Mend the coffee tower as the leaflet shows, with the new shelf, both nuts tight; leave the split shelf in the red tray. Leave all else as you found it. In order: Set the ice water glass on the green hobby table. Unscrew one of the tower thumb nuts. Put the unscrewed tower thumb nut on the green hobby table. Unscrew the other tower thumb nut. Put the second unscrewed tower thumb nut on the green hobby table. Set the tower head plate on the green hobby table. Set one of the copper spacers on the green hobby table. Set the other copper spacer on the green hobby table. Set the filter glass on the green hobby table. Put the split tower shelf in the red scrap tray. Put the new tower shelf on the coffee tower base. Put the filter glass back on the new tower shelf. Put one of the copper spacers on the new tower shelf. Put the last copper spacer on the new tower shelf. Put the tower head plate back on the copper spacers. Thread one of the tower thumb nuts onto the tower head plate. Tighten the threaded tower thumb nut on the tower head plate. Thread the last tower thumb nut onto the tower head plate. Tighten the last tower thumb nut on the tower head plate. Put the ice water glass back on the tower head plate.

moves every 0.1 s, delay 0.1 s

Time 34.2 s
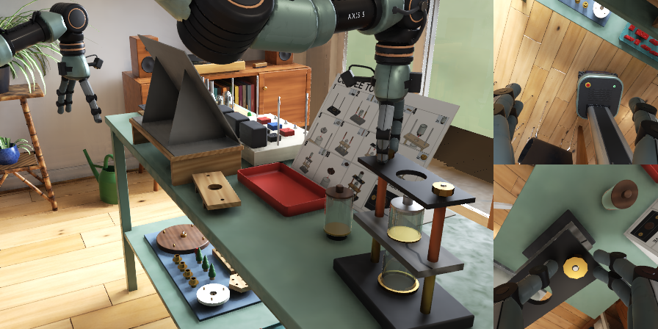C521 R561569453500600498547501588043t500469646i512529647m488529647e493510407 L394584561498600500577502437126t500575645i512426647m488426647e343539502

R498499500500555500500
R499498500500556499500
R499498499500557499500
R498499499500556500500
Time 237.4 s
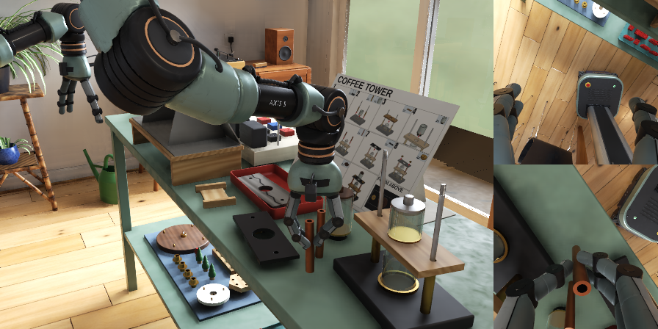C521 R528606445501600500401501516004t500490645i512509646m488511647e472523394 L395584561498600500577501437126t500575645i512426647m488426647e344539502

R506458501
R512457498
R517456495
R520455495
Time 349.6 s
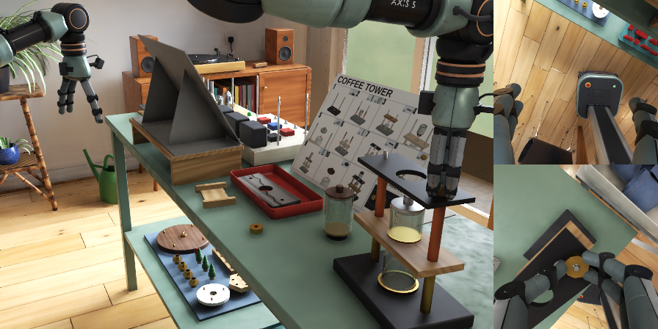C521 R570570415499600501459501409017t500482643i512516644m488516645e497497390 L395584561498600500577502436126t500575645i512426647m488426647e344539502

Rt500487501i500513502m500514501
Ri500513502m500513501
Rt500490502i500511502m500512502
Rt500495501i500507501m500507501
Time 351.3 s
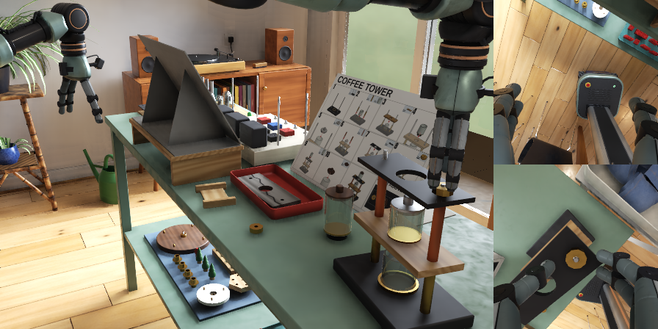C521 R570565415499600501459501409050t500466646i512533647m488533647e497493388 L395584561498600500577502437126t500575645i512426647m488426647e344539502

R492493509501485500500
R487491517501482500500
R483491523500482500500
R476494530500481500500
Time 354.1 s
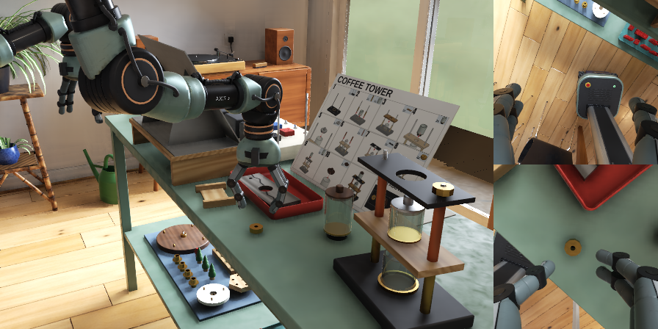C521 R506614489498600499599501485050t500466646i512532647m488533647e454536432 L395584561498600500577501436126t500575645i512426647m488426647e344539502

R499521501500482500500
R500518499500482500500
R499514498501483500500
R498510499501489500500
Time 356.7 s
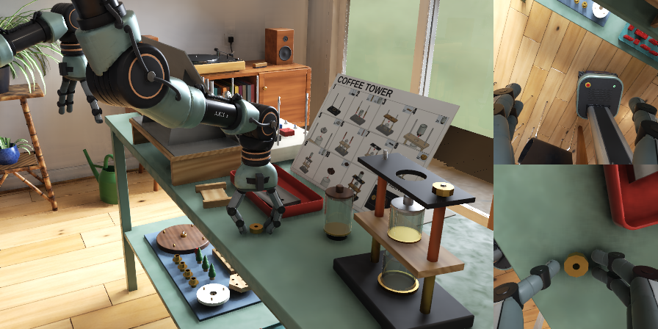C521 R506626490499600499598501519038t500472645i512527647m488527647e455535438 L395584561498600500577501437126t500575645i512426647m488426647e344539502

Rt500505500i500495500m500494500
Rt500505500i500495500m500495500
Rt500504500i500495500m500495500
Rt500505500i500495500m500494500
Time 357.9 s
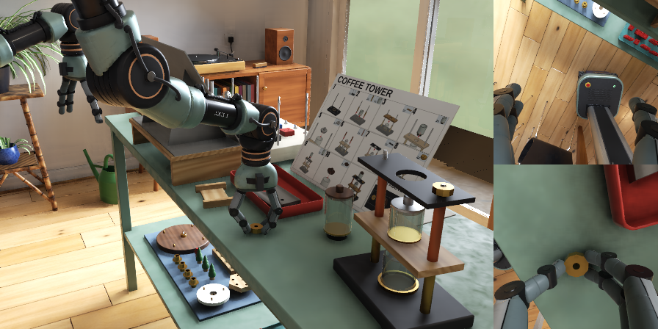C521 R506626490499600499598501519021t500480645i512519646m488517646e455535438 L395584561498600500577501437126t500575645i512426647m488426647e344539502

R499494499500485500500
R499492499500482500500
R500490499500481500500
R502487499500481500500
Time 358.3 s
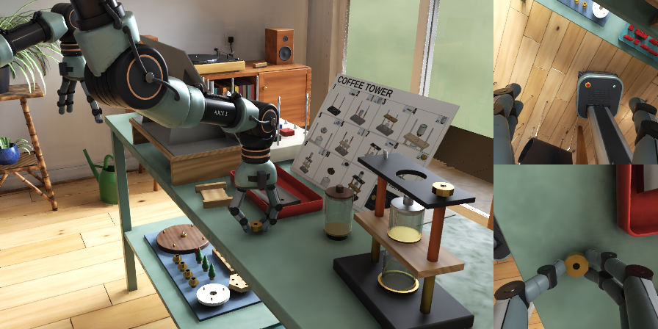C521 R506625490499600498594501535021t500480645i512519646m488517646e455536437 L395584561498600500577501437126t500575645i512426647m488426647e344539502

R504486497500482500500
R505483494500482500500
R507480492500482500500
R507478491500482500500
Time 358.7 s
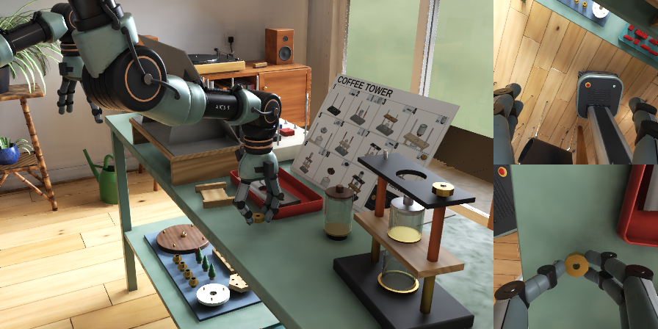C521 R508619490500600498581501559021t500480645i512519646m488517646e455536434 L395584561498600500577501437126t500575645i512426647m488426647e344539502

R507477492500482501500
R507476492500482500500
R507477492500482500500
R508479492500482500500
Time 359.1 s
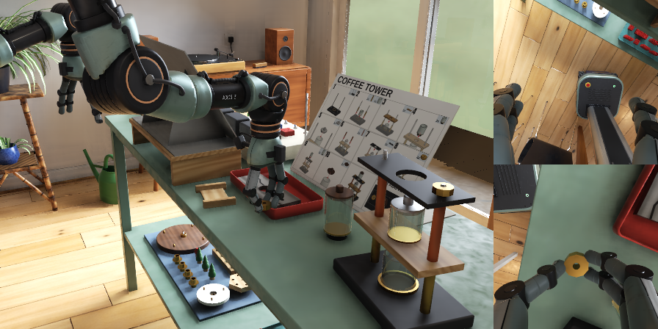C521 R511609487500600499562501578021t500480645i512519646m488517646e457536429 L395584561498600500577501437126t500575645i512426647m488426647e344539502

R510479493500482500500
R511479491500482500500
R511481490500482501500
R511481489500482500500
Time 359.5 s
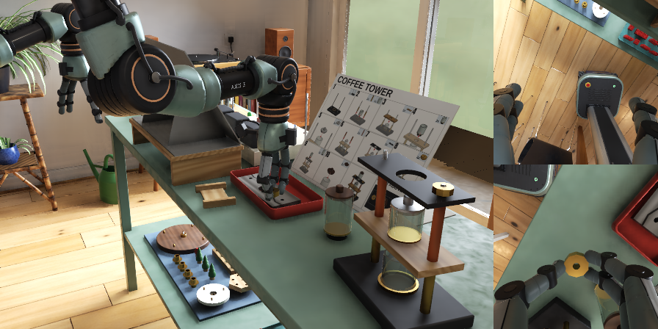C521 R515601484500600499540501592021t500480645i512519646m488517646e460535425 L395584561498600500577501437126t500575645i512426647m488426647e344539502

R511480490500482500500
R510480491500482500500
R511480491500482500500
R511479491500481500500
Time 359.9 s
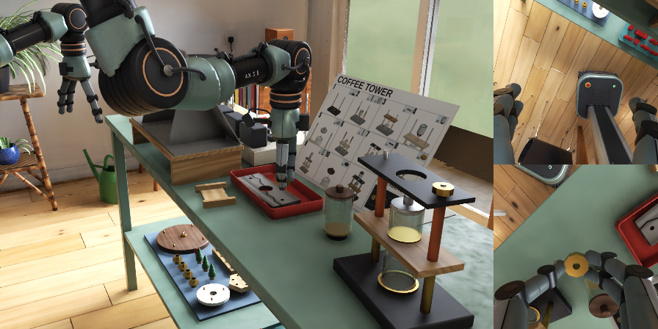C521 R520593481500600499514501599021t500480645i512519646m488517646e465533420 L395584561498600500577501437126t500575645i512426647m488426647e344539502

R510479492500482500500
R510479492500482500500
R511479492500482500500
R511480491500482500500
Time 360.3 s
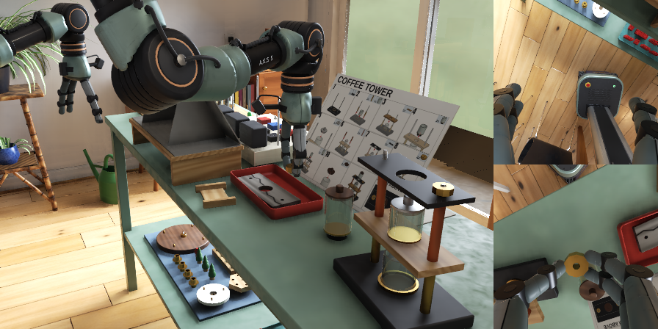C521 R525585477501600499487501599021t500480645i512519646m488517646e471530416 L395584561498600500577501437126t500575645i512426647m488426647e344539502

R512480490500482500500
R511481489500482500500
R512480489500481500500
R510480491500482500500
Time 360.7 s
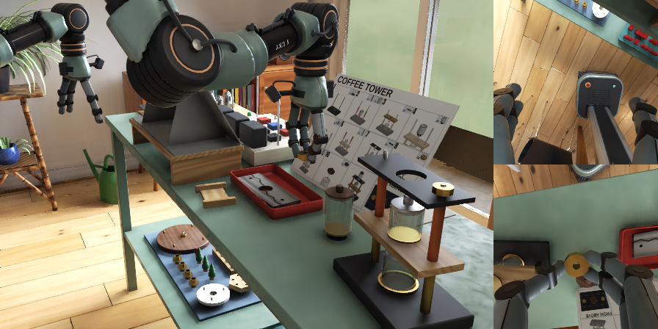C521 R530577474501600499461501592021t500480645i512519646m488517646e477526412 L395584561498600500577501437126t500575645i512426647m488426647e344539502

R510481492500482500500
R511483492500482500500
R512488491500482500500
R514489490500482500500
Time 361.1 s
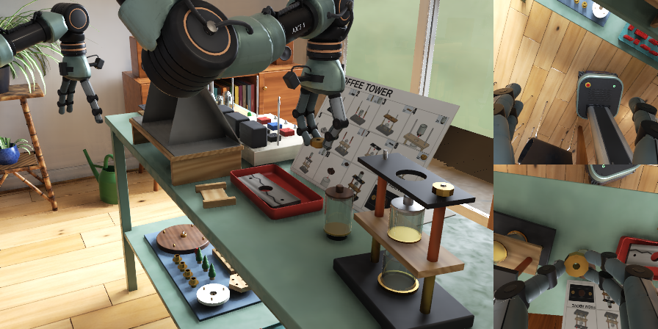C521 R534569470501600500438501578021t500480645i512519646m488517646e483521409 L395584561498600500577501437126t500575645i512426647m488426647e344539502

R516490489500482499500
R516490489500482499500
R515491488500482500500
R515491488500482500500
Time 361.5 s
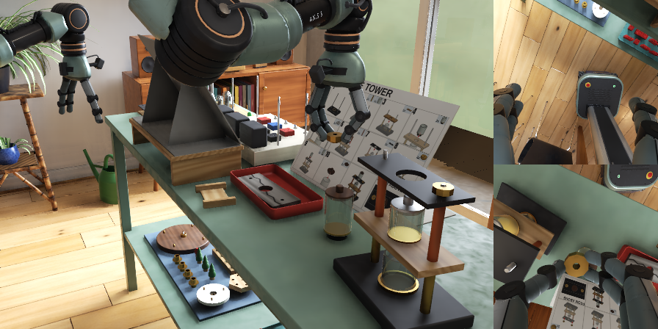C521 R541566466502600500419501559021t500480645i512519646m488517646e487517407 L395584561498600500577501437126t500575645i512426647m488426647e344539502

R514492488500482500500
R514492488500482499500
R513493488500482499500
R513494489500482499500
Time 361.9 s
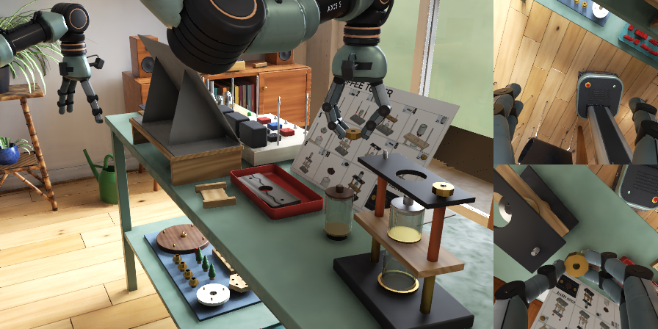C521 R548563461501600501407501536021t500480645i512519646m488517646e491513405 L395584561498600500577501437126t500575645i512426647m488426647e344539502

R512497491500481500500
R511499493500482500500
R511499494500482500500
R511500493499481499500
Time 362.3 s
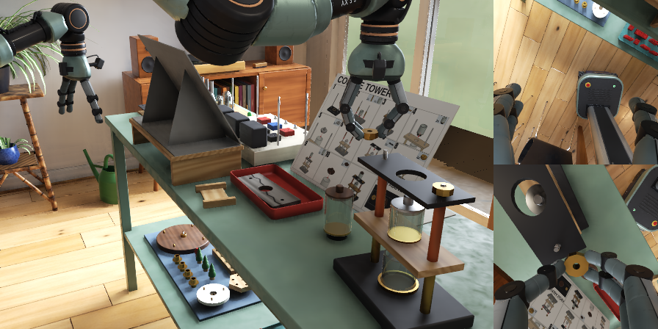C521 R553562457501600501400501510021t500480645i512519646m488517646e493510405 L395584561498600500577501437126t500575645i512426647m488426647e344539502

R509501493499481499500
R506502495500482500500
R504502497500482500500
R502503498500482499500
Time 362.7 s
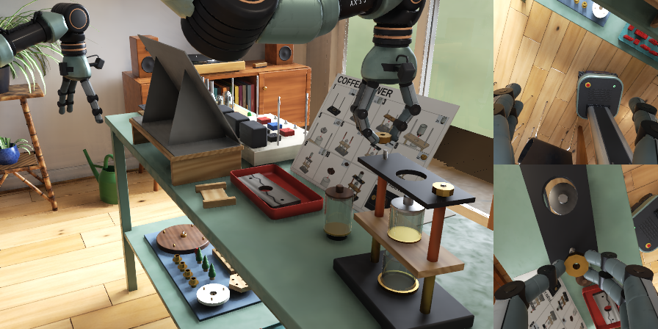C521 R558563454501600501402501483021t500480645i512519646m488517646e495509406 L395584561498600500577501437126t500575645i512426647m488426647e344539502

R500503498500483499500
R499502498500489500500
R499501498
R500500499
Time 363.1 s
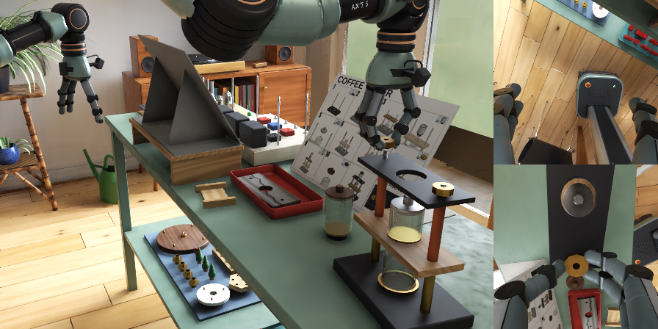C521 R558565453501600501408501461021t500480645i512519646m488517646e495509407 L395584561498600500577501437126t500575645i512426647m488426647e344539502

hold
R499499500
R498499500
hold
hold
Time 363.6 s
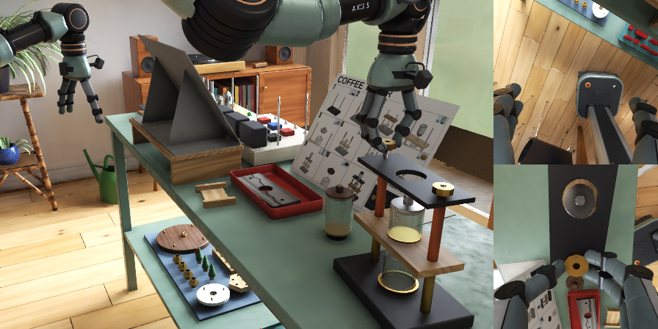C521 R559565453501600501408501461021t500480645i512519646m488517646e495509407 L395584561498600500577502437126t500575645i512426647m488426647e344539502

hold
hold
R498498500
hold
hold
R498498500
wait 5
R498500501
hold
R499500501
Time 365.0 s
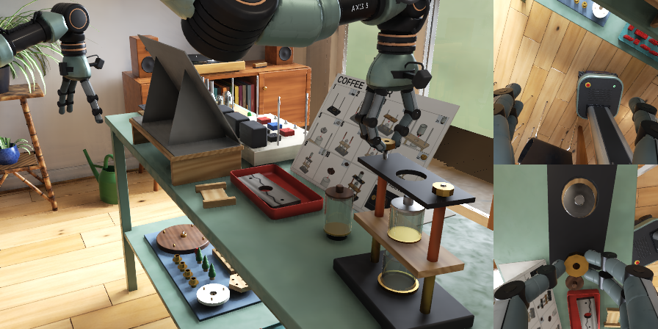C521 R559566453501600501408501461021t500480645i512519646m488517646e495510407 L395584561498600500577501437126t500575645i512426647m488426647e344539502

R499500500i500488496m500492498
hold
R498501499
R498502499
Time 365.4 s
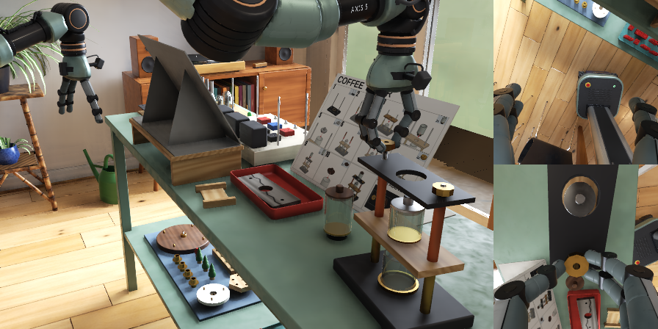C521 R559566454501600501408501461021t500480645i512519646m488517646e495510408 L395584561498600500577501437126t500575645i512426647m488426647e344539502

R498502499t500515495i500487495m500491497
R498503499t500517493i500485494m500489496
Rt500519492i500484493m500487495
Rt500520492i500483494
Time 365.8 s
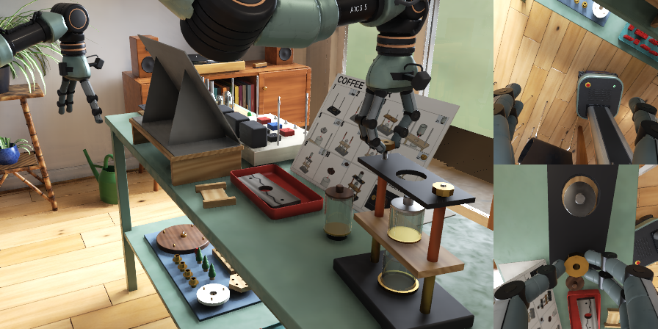C521 R559566454501600501408502461020t500480645i512519646m488517646e494510408 L395584561498600500577501437126t500575645i512426647m488426647e344539502

hold
hold
hold
R498501499
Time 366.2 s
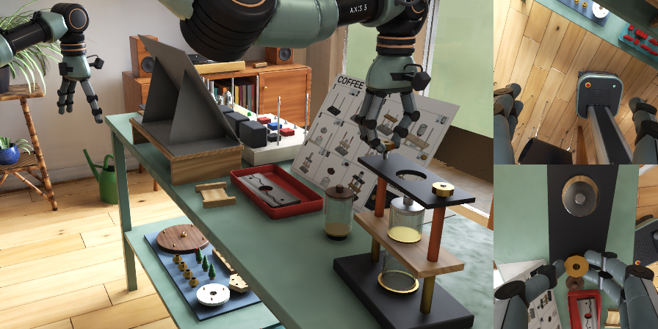C521 R559566454501600501408502461020t500480645i512518646m488516646e494510408 L395584561498600500577501437126t500575645i512426647m488426647e344539502

hold
hold
R498500498
hold
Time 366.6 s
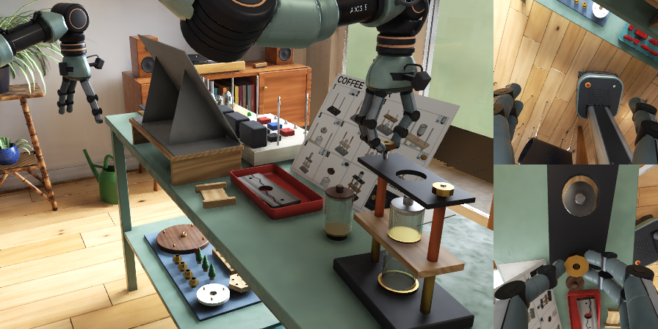C521 R559566454501600501408502461020t500481645i512519646m488516646e494510408 L395584561498600500577501437126t500575645i512426647m488426647e344539502

R499500498
Rt500513495i500486496m500492498
Ri500487495
R498499500
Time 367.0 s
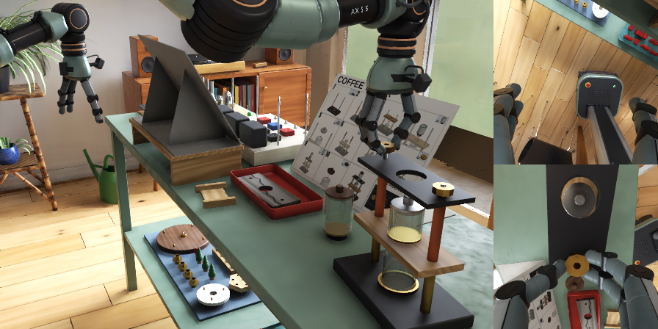C521 R559567453501600501408501461020t500481645i512519647m488517646e494510407 L395584561498600500577502437126t500575645i512426647m488426647e344539502

hold
R499500499
R499500499
hold
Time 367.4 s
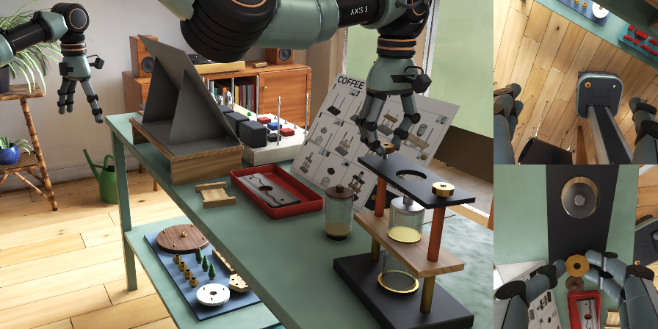C521 R559567453501600501408501461020t500481645i512519646m488517647e494510407 L395584561498600500577501437126t500575645i512426647m488426647e344539502

hold
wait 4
R499500499
hold
R499501500t500514495i500486495m500491496
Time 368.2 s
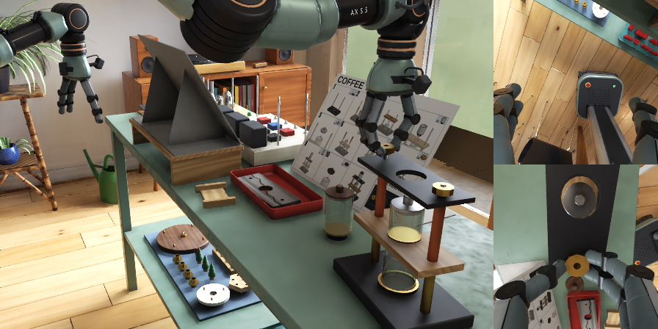C521 R559567453501600501408501461020t500481645i512519646m488517647e494510407 L395584561498600500577501437126t500575645i512426647m488426647e344539502

R498501500t500516494i500484495m500489496
R498501500t500514495i500485495m500490497
R498501500t500513495i500487495m500492497
hold
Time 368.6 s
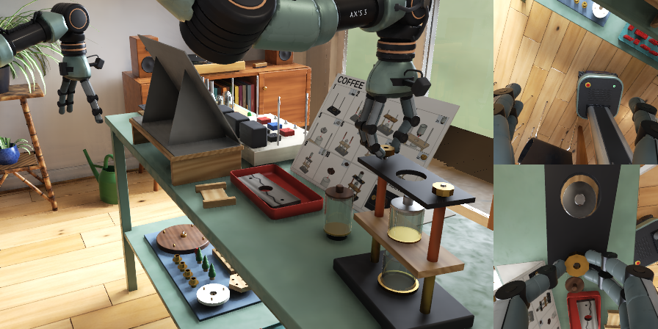C521 R559568453501600501408501461020t500481645i512519646m488516646e494510408 L395584561498600500577501436126t500575645i512426647m488426647e344539502

R499500500
hold
R499500499
Ri500487496
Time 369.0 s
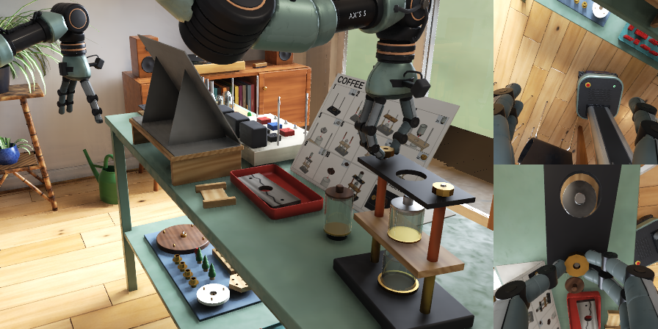C521 R559569453501600501408501461020t500481645i512519646m488516646e494511408 L395584561498600500577501436126t500575645i512426647m488426647e344539502

Rt500514494i500486495
Rt500516493i500485494m500490496
Rt500518492i500483494m500488496
R499500499500503500500t500519492i500482494
R499500499500522500500
R499500498500544500500
R498500498500555500500
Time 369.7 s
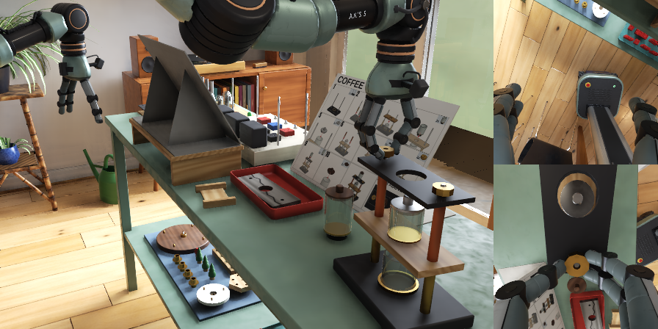C521 R559569454501600501404501472020t500481645i512519646m488516646e494511408 L395584561498600500577501437126t500575645i512426647m488426647e344539502

R498501498500556500500
R498501498500557500500
R497500498500556500500
R497500499500558500500
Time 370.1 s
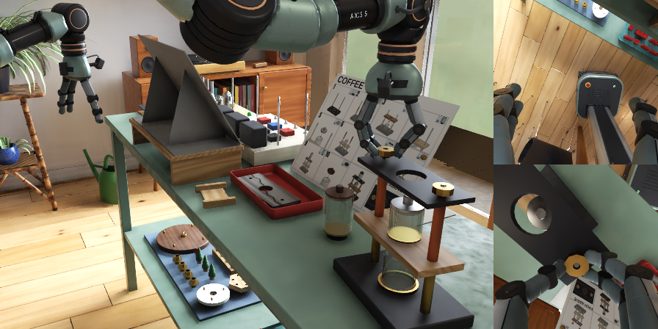C521 R560569454502600500413501548019t500481645i512519646m488516646e494510408 L395584561498600500577501437126t500575645i512426647m488426647e344539502

R497500499500557500500
R496500499500557500500
R496500499500557500500
R496500500500556500500
